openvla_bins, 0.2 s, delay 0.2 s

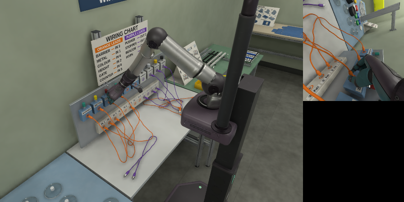R -250 6 1402, -45 47 76, -51 56 -65, 1, tips 16 35 125, 17 58 126, 6 45 62, -11 43 56, -22 42 51. Base. Camera 1055, 0 -82 -58

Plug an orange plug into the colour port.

129 129 127 128 128 128 0 128 128 128 128 128 128 128 128 128 128 128 128 128 128 128 128 128 128
